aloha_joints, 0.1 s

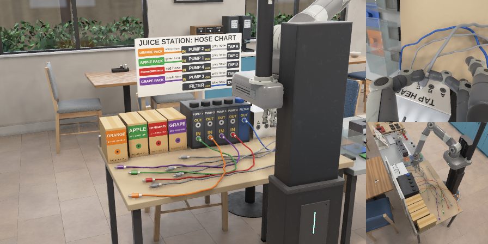R joints 65 65 48 114 -112 59 -68, 505 -267 961, 6 -26 -97, -13 96 -26, 7, tips 0 -17 157, 30 94 176, 0 13 160, -30 95 177. Torso joints 979. Base. Camera -1181 764 1508, 92 -28 -29, -30 -96 -2
[1.141, 1.126, 0.838, 1.988, -1.950, 1.029, -1.186, 0.04, 0.000, -0.017, 0.157, 0.030, 0.094, 0.176, 0.000, 0.013, 0.160, -0.030, 0.095, 0.177, 0.979, 0.000, 0.000, 0.000]

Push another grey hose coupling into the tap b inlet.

[1.055, 1.191, 0.793, 1.908, -2.001, 1.016, -1.232, 0.00, 0.000, -0.001, 0.148, 0.030, 0.094, 0.176, 0.000, -0.014, 0.142, -0.030, 0.095, 0.177, 0.978, 0.000, 0.000, 0.000]
